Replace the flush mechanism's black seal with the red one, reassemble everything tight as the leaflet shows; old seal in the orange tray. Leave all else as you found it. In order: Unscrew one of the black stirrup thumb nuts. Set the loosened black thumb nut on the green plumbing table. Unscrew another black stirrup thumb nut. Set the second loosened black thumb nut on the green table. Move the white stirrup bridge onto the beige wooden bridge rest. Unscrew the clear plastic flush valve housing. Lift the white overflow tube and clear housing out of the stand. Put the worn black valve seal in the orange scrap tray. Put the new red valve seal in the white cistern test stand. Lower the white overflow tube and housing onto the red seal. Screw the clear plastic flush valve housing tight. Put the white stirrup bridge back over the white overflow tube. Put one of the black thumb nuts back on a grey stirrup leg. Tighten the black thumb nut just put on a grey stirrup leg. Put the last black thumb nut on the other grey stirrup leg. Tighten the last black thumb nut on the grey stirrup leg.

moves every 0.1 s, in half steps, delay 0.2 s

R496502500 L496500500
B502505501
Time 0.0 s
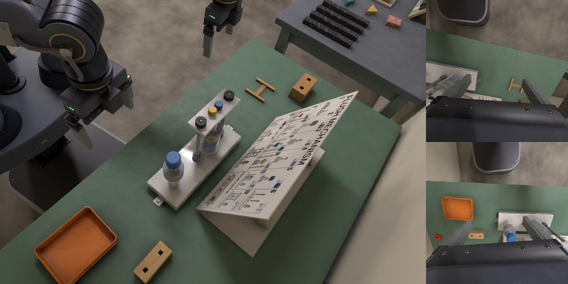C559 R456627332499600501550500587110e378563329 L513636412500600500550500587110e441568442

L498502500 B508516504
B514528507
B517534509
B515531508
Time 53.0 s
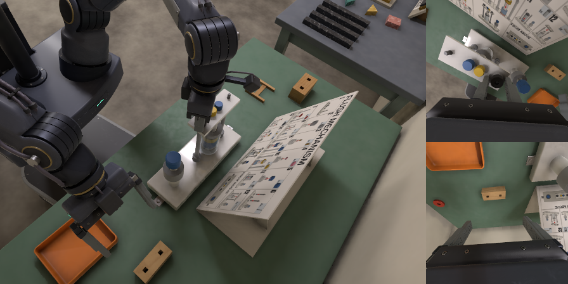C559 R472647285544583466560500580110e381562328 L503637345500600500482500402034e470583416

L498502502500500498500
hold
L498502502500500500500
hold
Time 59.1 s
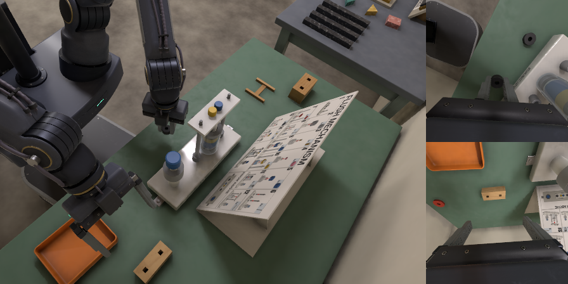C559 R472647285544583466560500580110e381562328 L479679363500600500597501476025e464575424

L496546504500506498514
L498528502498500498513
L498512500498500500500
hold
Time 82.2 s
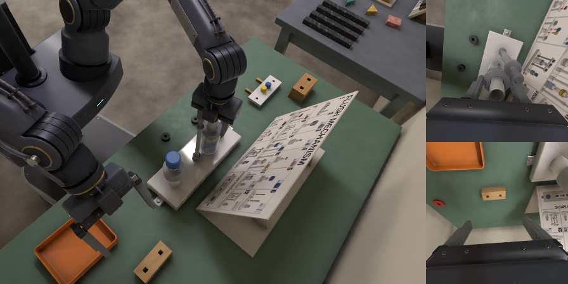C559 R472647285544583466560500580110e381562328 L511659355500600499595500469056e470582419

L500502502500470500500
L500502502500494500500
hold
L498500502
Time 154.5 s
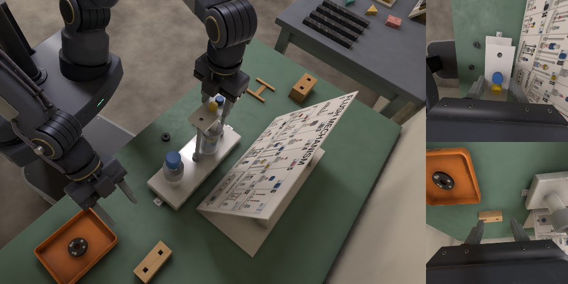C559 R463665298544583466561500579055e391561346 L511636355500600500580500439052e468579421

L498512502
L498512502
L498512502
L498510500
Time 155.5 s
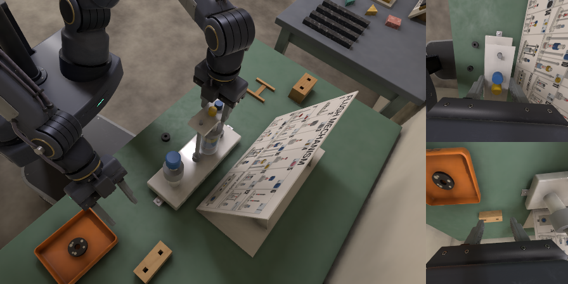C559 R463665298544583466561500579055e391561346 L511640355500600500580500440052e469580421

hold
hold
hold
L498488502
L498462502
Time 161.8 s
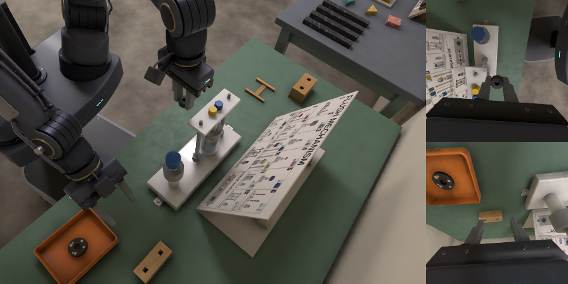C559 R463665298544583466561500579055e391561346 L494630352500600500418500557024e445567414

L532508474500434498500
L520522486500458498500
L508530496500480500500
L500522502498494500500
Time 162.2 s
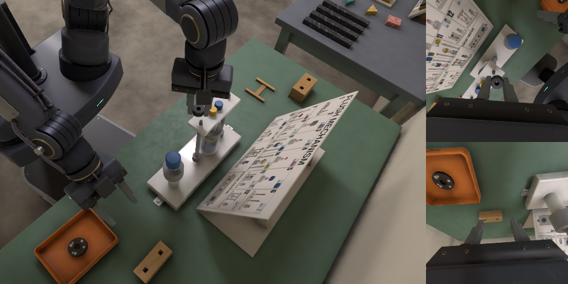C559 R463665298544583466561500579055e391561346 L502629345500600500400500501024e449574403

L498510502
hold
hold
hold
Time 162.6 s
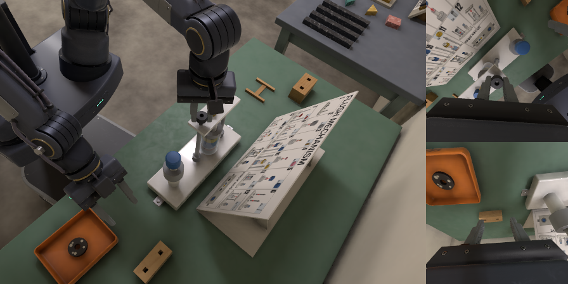C559 R463665298544583466561500579055e391561346 L503633345500600500400500492024e449575402

L500504502
L500506502
L498510502
L498512500
L498512500
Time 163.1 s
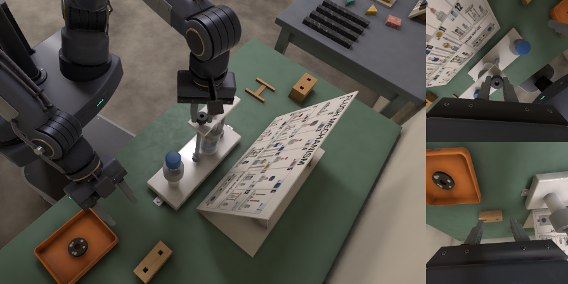C559 R463665298544583466561500579055e391561346 L504633345500600500400500492024e449575402

L498512502
L498512502
L498512502
hold
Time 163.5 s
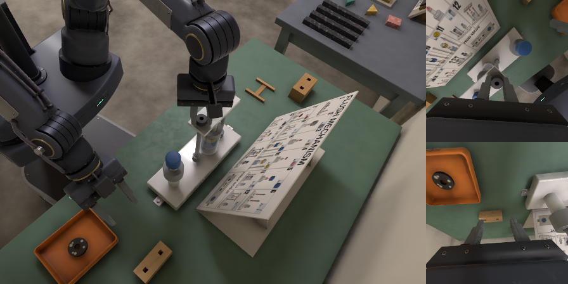C559 R463665298544583466561500579055e391561346 L503636345500600500400500492024e449575401

L498504502
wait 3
L498502502
L498504502
hold
hold
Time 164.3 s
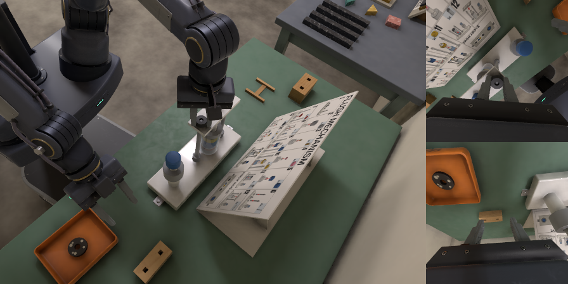C559 R463665298544583466561500579055e391561346 L503637345500600500400500492024e449575401

hold
L498504502500550500500
L496504502500600500500
L498504502500622500500
L498504502500624500500
L498504502500626500500
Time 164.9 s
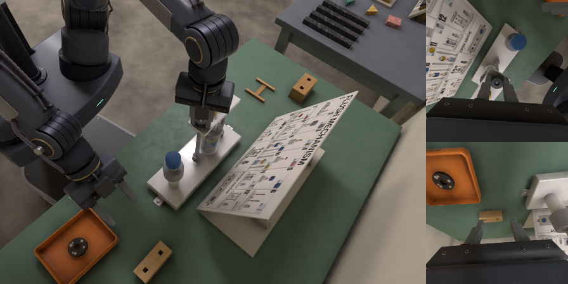C559 R463665298544583466561500579055e391561346 L503637344500600500404500526024e451575403

L498506502498624500500
L498506504498624500500
L498506504500624500500
L498506502500626500500
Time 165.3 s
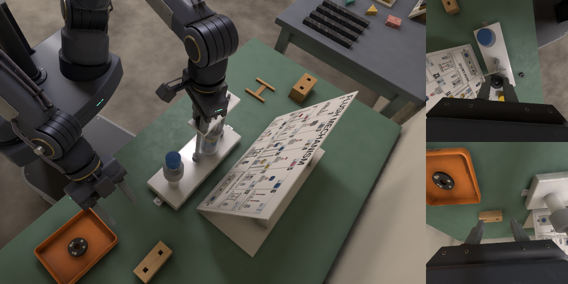C559 R463665298544583466561500579055e391561346 L503637344500600500460500592024e455575406

L498506502500628500500
L500506502500624500500
L500506502500624500500
L500506502500624500500
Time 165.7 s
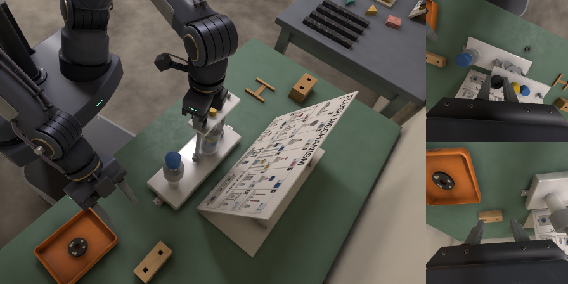C559 R463665298544583466561500579055e391561346 L503637344500600500547500588024e458576409

L500506502498626500500
L500506502500624500500
L500506500500624500500
L498506500500626500500e522514512
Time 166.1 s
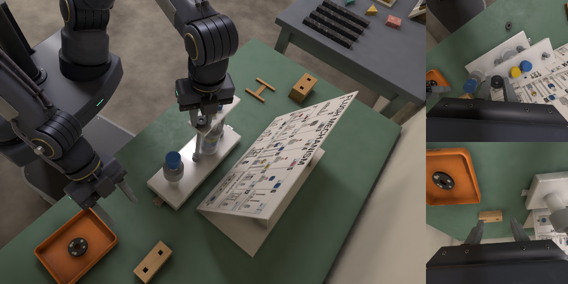C559 R463665298544583466561500579055e391561346 L503637345500600500598500519024e462578412

L498506502500626500500
L498506502500628500500
L498506500500626500500
L498506500500626500500
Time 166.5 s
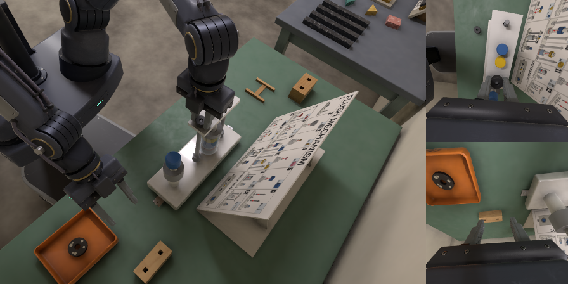C559 R463665298544583466561500579055e391561346 L503637345500600500583500444024e466580414

L498506500500626500500
L498506500500626500500
L498506500500616500514
L498506500500574500509
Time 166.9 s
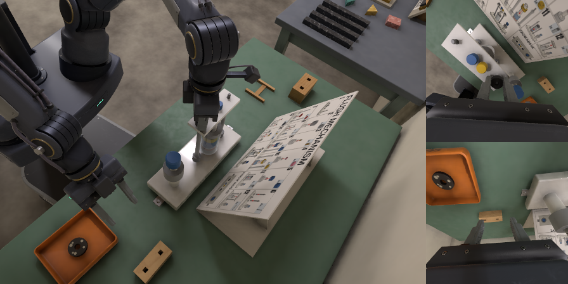C559 R463665298544583466561500579055e391561346 L503637345500600500507500400024e470583416

hold
L498506502500506500500
hold
hold
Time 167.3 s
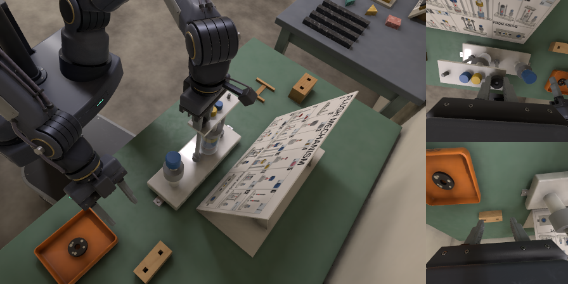C559 R463665298544583466561500579055e391561346 L503637345500600500444500417024e472585416

hold
hold
hold
L498500502500452500500
L498500502500404500500
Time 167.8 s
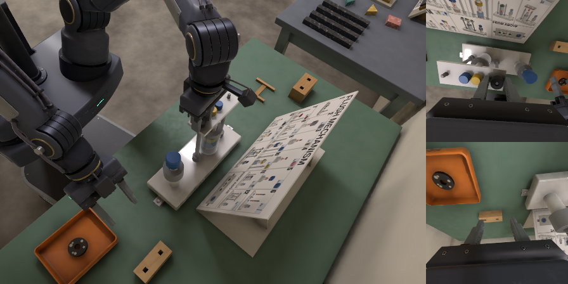C559 R463665298544583466561500579055e391561346 L503638345500600500444500417033e472585416

L498500500500380500500
L498502500500382500500
L498502502500382500500
L498500502500382500500
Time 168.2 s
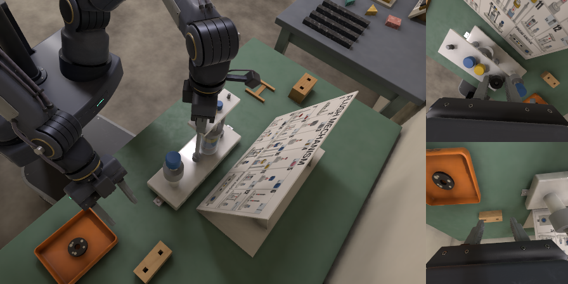C559 R463665298544583466561500579055e391561346 L503637345499600500506500400033e470583415

L498500502500380500500
L496500502500382500500
L496502502502382500500
L496502502502380500500
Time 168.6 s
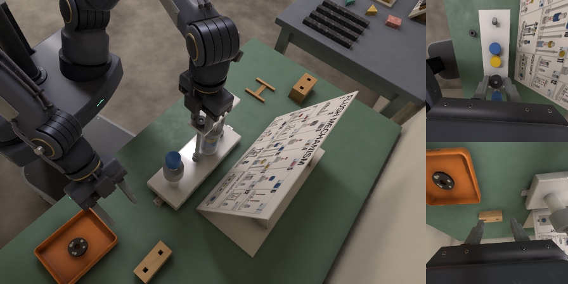C559 R463665298544583466561500579055e391561346 L503637344500600499580500440033e466580414

L498502502500380500500e488494490
L498500502500380498500
L498500502500382500500
L498500500500382500500
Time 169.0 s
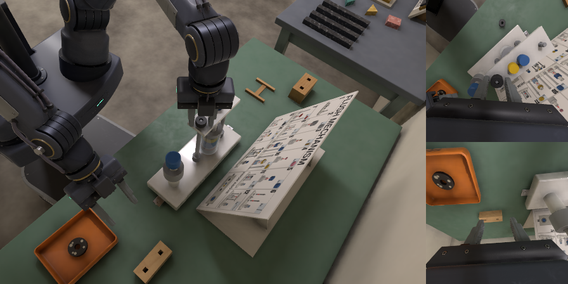C559 R463665298544583466561500579055e391561346 L503637344500600500598500522033e463579412

L498500502500380500500
L498502502500382500500
L498502502500380500500
L498502502500382500500
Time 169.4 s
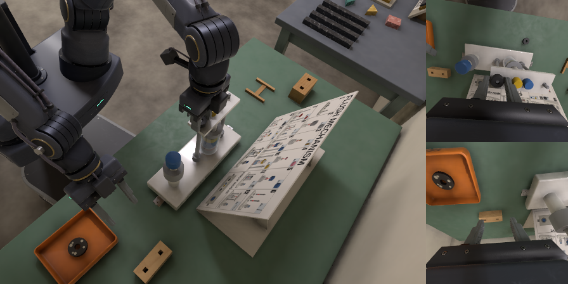C559 R463665298544583466561500579055e391561346 L503637344500600500547500588033e460577409

L498500502500382500500
L498500502500380498500
L498502502500380498500
L496502502500388500483
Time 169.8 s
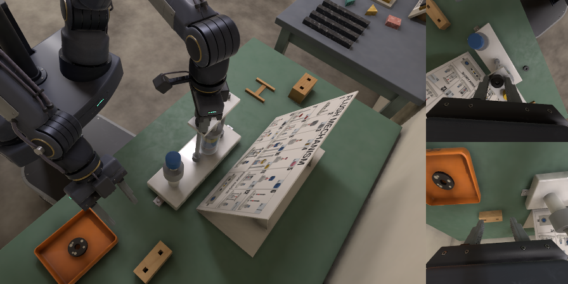C559 R463665298544583466561500579055e391561346 L504637344500600500464499593033e456576407

L496502502500424500500
L498502502500464500500
hold
hold
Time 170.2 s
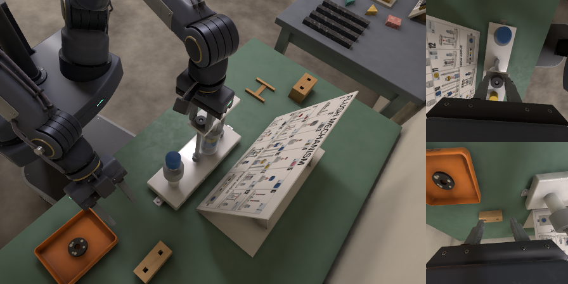C559 R463665298544583466561500579055e391561346 L503637345500600501414500552033e452575404

hold
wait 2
L498500504500548500500
L498500504500596500500
L498500504500618500500
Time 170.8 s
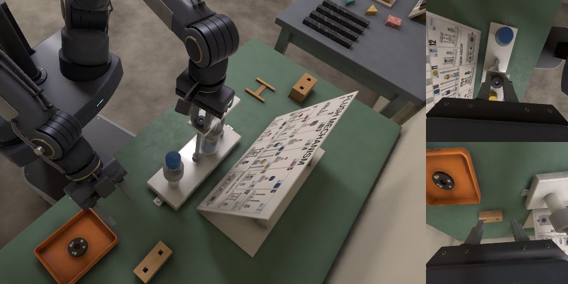C559 R463665298544583466561500579055e391561346 L503637345500600500415500553025e452575404

L498500502500618500500
L500500502500620500500
L500500502500622500500
L500500502500620500500
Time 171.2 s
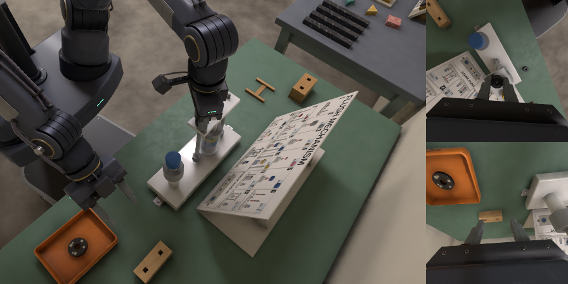C559 R463665298544583466561500579055e391561346 L503637344500600500483500599025e455576407

L500500500500618500500
L498500500500618500500
L498500500500622500500
L498500500500620500500
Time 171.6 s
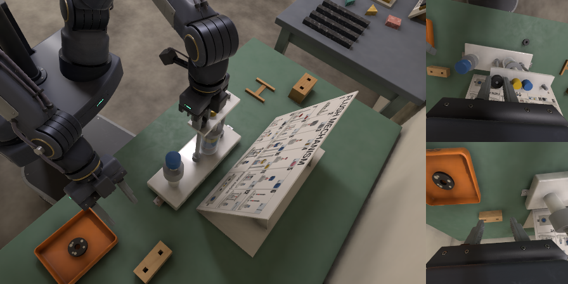C559 R463664298544583466561500579055e391561346 L503637344500600500564500577025e459577409

L498500500500622500500
L498500500500618500500
L498500500500620500500
L498500500500622500500
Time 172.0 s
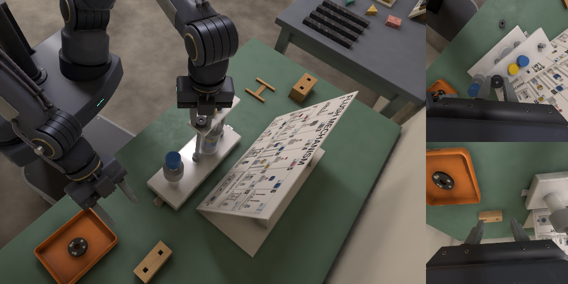C559 R463665298544583466561500579055e391561346 L503637344500600500600500501025e463578412

L498500500500620500500
L498500502500622500500
L498500502500620500500
L498500502500618500500
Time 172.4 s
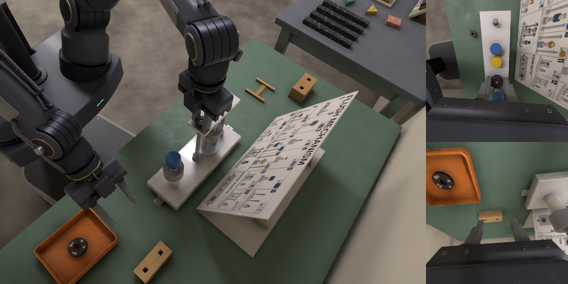C559 R463665298544583466561500579055e391561346 L503637345500600500564500423025e466580414

L498500502500620500500e520514508
L498500502500620500500
L498500502500614500515
L496500502500572500509
